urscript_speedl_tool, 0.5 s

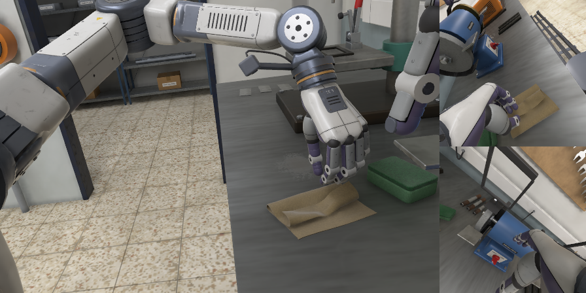R 158 81 196, 0 100 0, 100 0 4, 96, tips 15 -12 123, 21 106 124, 4 106 125, -13 107 122, -28 104 102. L 133 293 496, -5 99 13, -35 -14 93, 10, tips 15 -35 124, 21 -60 125, 4 -60 125, -12 -61 122, -28 -63 109. Camera 355, -5 42 91, 99 11 0

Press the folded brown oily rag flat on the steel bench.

speedl(in_tool([0.000, 0.000, 0.000, 0.00, 0.00, 0.00]), a=5) # right
rq_move(0) # right
set_thumb([0.000, 0.000, 0.000]) # right
set_index([0.000, 0.000, 0.000]) # right
set_middle([0.000, 0.000, 0.000]) # right
set_ring([0.000, 0.000, 0.000]) # right
set_little([0.000, 0.000, 0.000]) # right
speedl(in_tool([-0.002, 0.007, 0.030, 0.28, 0.00, 0.01]), a=5) # left
rq_move(246) # left
set_thumb([0.000, -0.011, 0.000]) # left
set_index([0.000, 0.005, 0.000]) # left
set_middle([0.000, 0.009, 0.000]) # left
set_ring([0.000, 0.010, 0.000]) # left
set_little([0.000, 0.010, 0.000]) # left
